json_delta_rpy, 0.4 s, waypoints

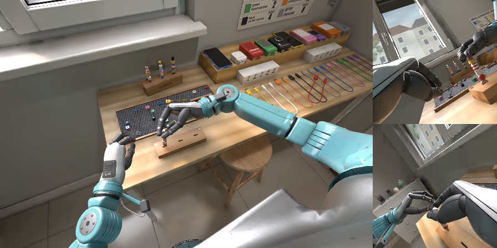R 448 -118 95, -45 85 -26, 88 47 1, 0, tips 15 40 124, 16 56 125, 6 44 74. L 484 -27 59, 64 -49 -59, -60 15 -78, 2, tips 15 -38 124, 21 -55 125, 4 -56 125. Base. Camera 166 -36 523, 52 -29 -80, -49 -87 0

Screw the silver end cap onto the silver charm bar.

{"right": {"position": {"x": 0.1, "y": -0.1, "z": 0.0}, "grip": 0.04, "thumb": {"thumb_x": 0.0, "thumb_y": -10.2, "thumb_z": 0.4}, "index": {"index_x": -0.6, "index_y": 6.8, "index_z": 0.3}, "middle": {"middle_x": 0.0, "middle_y": 0.1, "middle_z": 0.3}}, "left": {"thumb": {"thumb_x": -0.3, "thumb_y": -0.3, "thumb_z": 0.1}, "index": {"index_x": 0.0, "index_y": -0.2, "index_z": 0.1}, "middle": {"middle_x": 0.0, "middle_y": -0.3, "middle_z": -0.5}}, "base": {"forward": 0.1, "left": -0.2, "turn_left": 0.0}}
